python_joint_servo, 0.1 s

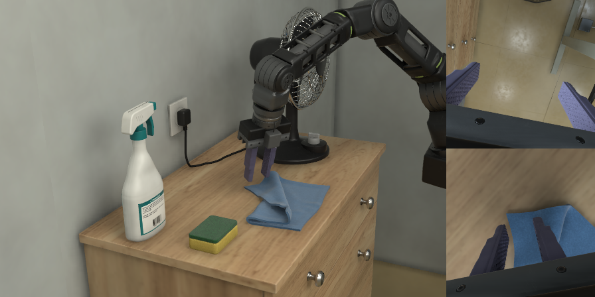R joints 22 32 -6 70 -32 74 -73, 500 -545 46, -15 -23 -96, -83 55 0, 36. L joints -45 39 -24 72 -3 79 25, 534 -6 141, 0 0 -100, 0 100 0, 110. Torso joints 580. Camera 1678 7 584, -83 -45 -34, -47 88 -3
right.servo_j([0.378, 0.551, -0.100, 1.224, -0.567, 1.286, -1.275])
right.gripper.move(0.036)
left.servo_j([-0.781, 0.689, -0.422, 1.264, -0.055, 1.383, 0.442])
left.gripper.move(0.110)
torso.move(0.580)

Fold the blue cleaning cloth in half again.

right.servo_j([0.400, 0.540, -0.105, 1.278, -0.572, 1.231, -1.291])
